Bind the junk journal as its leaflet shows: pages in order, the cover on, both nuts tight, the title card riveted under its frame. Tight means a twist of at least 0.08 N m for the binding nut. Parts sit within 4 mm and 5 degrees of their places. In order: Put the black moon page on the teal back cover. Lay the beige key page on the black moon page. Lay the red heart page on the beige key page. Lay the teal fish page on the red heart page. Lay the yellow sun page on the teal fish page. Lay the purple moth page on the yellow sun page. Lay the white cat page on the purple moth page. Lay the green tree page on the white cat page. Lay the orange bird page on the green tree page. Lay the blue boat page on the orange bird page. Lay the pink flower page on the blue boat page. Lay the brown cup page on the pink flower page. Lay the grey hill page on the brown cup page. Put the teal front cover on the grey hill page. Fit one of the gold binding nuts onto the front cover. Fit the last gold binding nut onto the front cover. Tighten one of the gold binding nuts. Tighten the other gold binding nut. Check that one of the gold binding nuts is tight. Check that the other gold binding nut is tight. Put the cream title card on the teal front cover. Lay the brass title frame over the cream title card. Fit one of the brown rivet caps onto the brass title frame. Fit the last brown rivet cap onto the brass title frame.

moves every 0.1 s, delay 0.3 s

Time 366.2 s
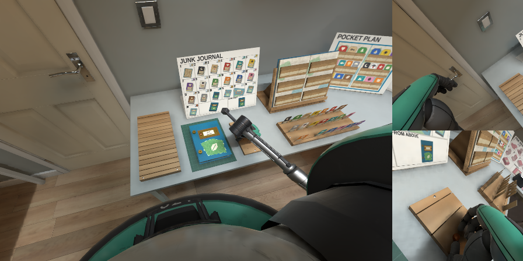C555 R560648341500600500584500554011t518528606i517565608m506543574r490540566l478539560e588594257 L410517312500600500524500403096t515512623i521394624m504394625r487393622l472396602e375520233 E486554

Rt500503500i501495500
Ri500495500
Rt500502500i500495500
Rt500500501i500499499
Rt500500499i500498498l501500499
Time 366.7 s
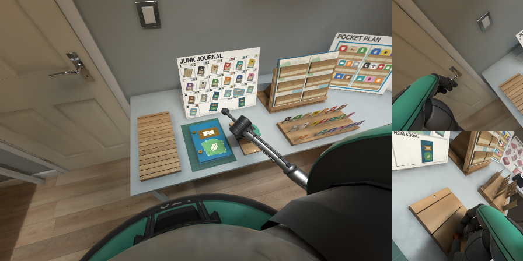C555 R560648341500600500584500554003t518533606i519559608m506543574r490540566l478539560e588594257 L410517312500600500524500403096t515512623i521394624m504394625r487393622l472396602e375520233 E486554

Rt501503497i501496497m500500497r500500497l501500497
Rt501505497i501495498
Rm500500497r500500497l501500497
Rt500505498i501494498m500500497r500500497l501500497
Rm500500497
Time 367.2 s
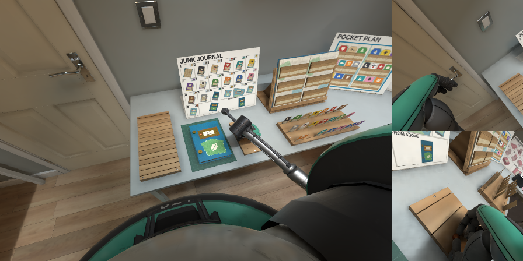C555 R560648341500600500584500554001t518534605i519557607m506543571r490540563l479539557e588594257 L410517312500600500524500403096t515512623i521394624m504394625r487393622l472396602e375520233 E486554

R500497500t500506498i501493497m500500497r500500497l500500498
R500494500m500500497r500500497l500500498
R500489500e504497503
R500484499t501506497m500500497r499501498l500501498
R499478500
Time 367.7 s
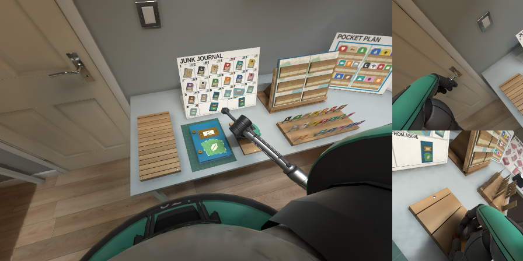C555 R560647341500600500584500554001t517534606i518556608m506543567r491540560l479539554e588594257 L410517312500600500524500403096t515512623i521394624m504394625r487393622l472396602e375520233 E486554

R497475500499497500500
R491477502500491500500m500501499r500501499l500501499
R486483503500485500500
R485491504500482500500
R485497504500481500500m500501499r500502499
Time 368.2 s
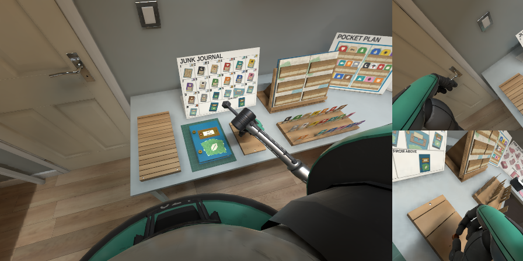C555 R559636341500600500581500559001t517534606i518556608m506544564r490541557l478541552e591592258 L410517312500600500524500403096t515512623i521394624m504394625r487393622l472396602e375520233 E486554

R486500503500481500500e511492503
R486500503500481500500e512491504
R486500503500481500500
R486500503500481501500
R485499503500481501500
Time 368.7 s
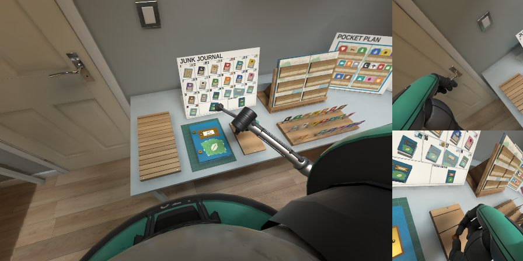C555 R551634343501600500559500581002t517534606i519556608m506545563r490543556l478541551e595589260 L410517312500600500524500403096t515512623i521394624m504394625r487393622l472396602e375520233 E486554

R485499503500481500500
R485499503500481500500
R485500503500482501500
R485499504500482501500
R485499504500481501500
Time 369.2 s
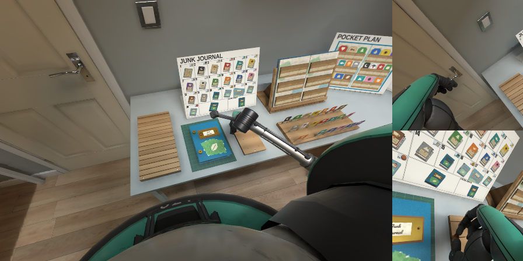C555 R543634345501600500523500597002t517534606i519556608m506545562r490543556l478541551e600585262 L410517312500600500524500403096t515512623i521394624m504394625r487393622l472396602e375520233 E486554

R485500503500481500500
R485499503500481500500
R485500503500481501500
R486502504500482501500
R487507503500486501500
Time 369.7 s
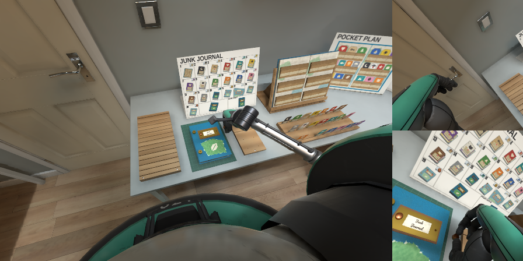C555 R535634346501600500492500600002t517534606i519556608m506545562r490543556l478541551e602582266 L410517312500600500524500403096t515512623i521394624m504394625r487393622l472396602e375520233 E486554

R489511502500491501500
R493510501500495500500
R497507501
R499504501
R500502500
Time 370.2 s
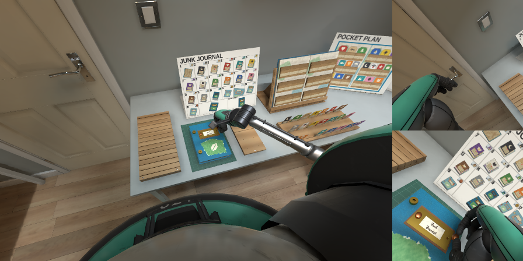C555 R528637348500600499467501594002t517534606i519556608m506545562r490543556l478541551e602581270 L410517312500600500524500403096t515512623i521394624m504394625r487393622l472396602e375520233 E486554

hold
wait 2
R500504500
R499508501
R499508500
R500506500
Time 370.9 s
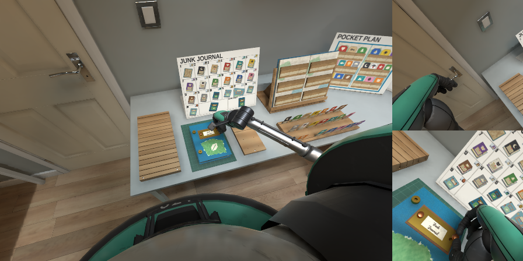C555 R528639348500600500466500594002t517534606i519556608m506545562r490543556l478541551e601582270 L410517312500600500524500403096t515512623i521394624m504394625r487393622l472396602e375520233 E486554

R500505500
R500504500
R500503500
R500504500
R500504500
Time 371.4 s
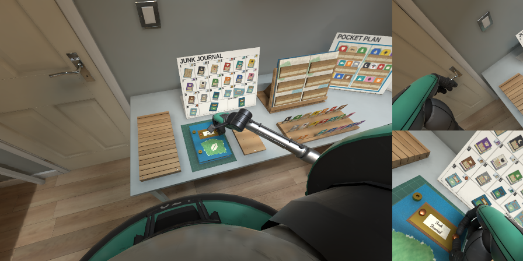C555 R527642349500600500466500594002t517534606i519556608m506545562r490543556l478541551e599583269 L410517312500600500524500403096t515512623i521394624m504394625r487393622l472396602e375520233 E486554

R500505500500500500500
hold
R500506499500500500500
hold
hold
